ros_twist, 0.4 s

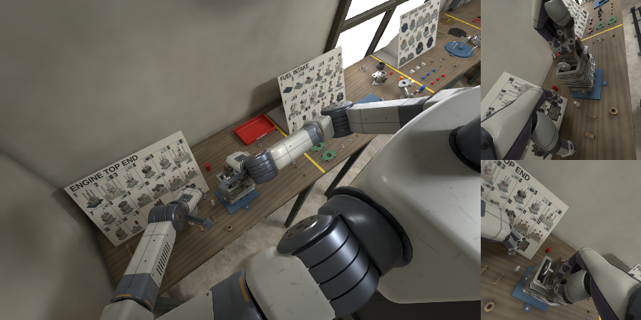R 419 132 229, 0 1 -100, 100 -4 0, 1, tips 14 35 124, 17 57 125, 7 45 63, -10 42 56, -22 42 51. L 417 297 169, 0 0 -100, -67 74 0, 81, tips 15 2 124, 24 -95 125, 6 -95 125, -10 -40 66, -21 -39 59. Base. Camera 88 344 950, 44 -31 -84, -58 -82 0

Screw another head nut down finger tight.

right_twist: {linear: {x: 0.000, y: -0.001, z: 0.000}, angular: {x: 0.01, y: 0.00, z: -0.04}}
right_gripper: {position: 0.000}
right_thumb: {thumb_x: 0.003, thumb_y: 0.000, thumb_z: 0.000}
right_index: {index_x: 0.000, index_y: 0.000, index_z: 0.000}
right_middle: {middle_x: 0.000, middle_y: 0.000, middle_z: 0.000}
right_ring: {ring_x: 0.000, ring_y: 0.000, ring_z: 0.000}
right_little: {little_x: 0.000, little_y: 0.000, little_z: 0.000}
left_twist: {linear: {x: 0.000, y: 0.000, z: 0.000}, angular: {x: 0.00, y: 0.00, z: 0.00}}
left_gripper: {position: 0.082}
left_thumb: {thumb_x: 0.000, thumb_y: 0.000, thumb_z: 0.000}
left_index: {index_x: 0.000, index_y: 0.000, index_z: 0.000}
left_middle: {middle_x: 0.000, middle_y: 0.000, middle_z: 0.000}
left_ring: {ring_x: 0.000, ring_y: 0.000, ring_z: 0.000}
left_little: {little_x: 0.000, little_y: 0.000, little_z: 0.000}
cmd_vel: {linear: {x: 0.000, y: 0.000}, angular: {z: 0.000}}
